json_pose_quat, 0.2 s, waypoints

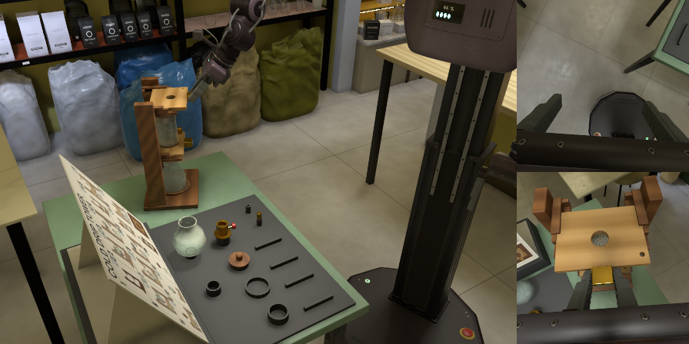R 330 -614 317, 44 -46 -77, -72 -70 0, 27. L 254 198 255, 34 -1 -94, 0 -100 1, 110. Base. Camera 1144 289 866, -64 -53 -56, -63 77 0
{"right": {"position": [0.330, -0.614, 0.317], "rotation": [0.132, 0.868, -0.367, 0.309], "gripper": 0.027}, "left": {"position": [0.254, 0.198, 0.255], "rotation": [0.003, 0.985, -0.001, 0.174], "gripper": 0.110}, "base": [0.000, 0.000, 0.000]}

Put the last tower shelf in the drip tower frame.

{"right": {"position": [0.333, -0.618, 0.316], "rotation": [0.133, 0.867, -0.366, 0.311], "gripper": 0.000}, "left": {"rotation": [0.004, 0.985, -0.001, 0.174]}}
